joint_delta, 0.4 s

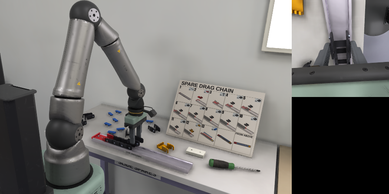R joints -11 16 -25 136 14 30 67, 375 -69 69, 0 0 -100, -100 2 0, 42. Torso joints 531. Base. Camera -469 -567 603, 83 45 -32, 48 -88 2

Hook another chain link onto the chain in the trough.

R503506502502503492495490 B500500500
